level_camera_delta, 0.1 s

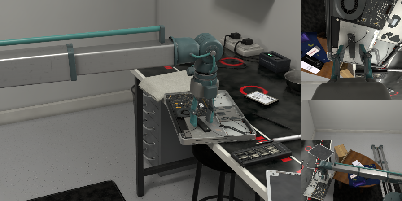R 153 612 1160, -2 100 3, 92 1 38, 42. Camera 1406, 0 43 90, 100 0 0

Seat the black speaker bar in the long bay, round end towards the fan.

R500502500
